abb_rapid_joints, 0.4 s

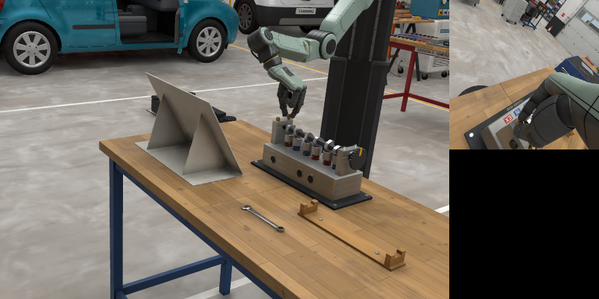R joints 32 42 60 38 -110 -96, 636 -220 1049, 0 0 -100, 26 96 0, 0, tips 20 42 149, 22 68 150, 8 54 76, -13 52 67. Torso joints 801. Base. Camera 2388 -58 1549, -92 -20 -35, -23 97 7
MoveAbsJ [32.4,42.2,60.5,38.0,-110.3,-95.9], vmax, fine, tool0;
g_MoveTo 0.0;
Set_thumb [20.0,41.9,148.7];
Set_index [21.6,68.3,150.3];
Set_middle [8.1,53.9,75.5];
Set_ring [-13.4,52.1,67.3];
Set_torso [801.1];
Set_base [0.0,0.0,0.0];

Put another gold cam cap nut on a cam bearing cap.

MoveAbsJ [33.1,38.6,66.7,38.7,-106.6,-86.3], vmax, fine, tool0;
g_MoveTo 0.5;
Set_thumb [22.0,58.9,142.7];
Set_index [24.6,51.3,144.3];
Set_middle [8.0,53.8,76.2];
Set_ring [-13.4,52.2,67.3];
